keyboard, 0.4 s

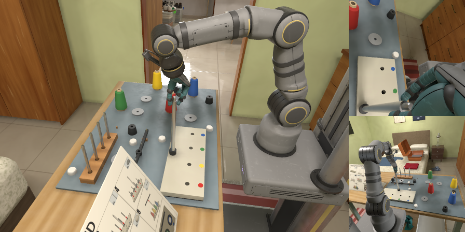R 12 398 617, -23 96 -16, 78 28 56, 11, tips 15 23 105, 13 56 105, 6 38 53. Base. Camera 662, 2 59 81, 100 -3 0

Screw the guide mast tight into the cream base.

> r1 w1 q22 thumb -1 -1 0 middle 0 0 5
